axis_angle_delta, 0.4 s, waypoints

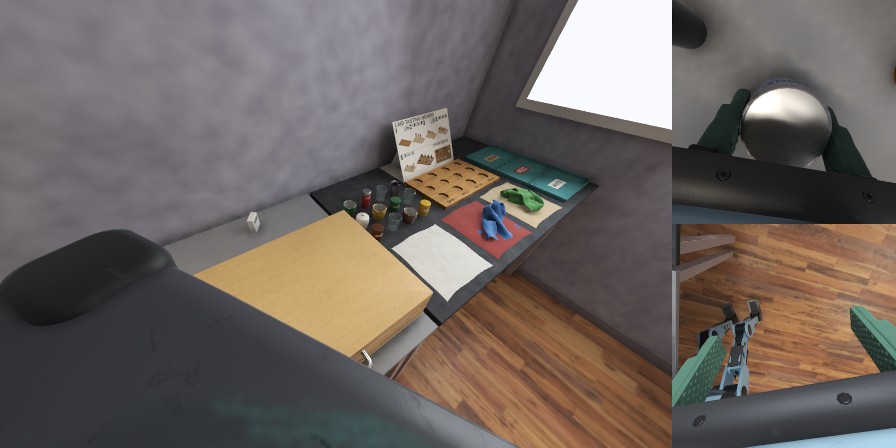R 409 -434 1238, 0 0 -100, 0 -100 0, 110. L -13 719 854, 7 29 -95, 98 -21 0, 58. Base. Head 26 43. Camera 87 36 1446, 66 32 -68, 43 -90 0

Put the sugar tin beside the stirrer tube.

right position: 0.0 0.0 0.0; rotation: -0.87 -0.23 -0.44 0.1
left position: 0.2 0.1 -0.4; rotation: -0.80 -0.32 -0.51 0.5; gripper: 4.8
base: 0.1 -0.1 0.0
head: -0.1 0.0
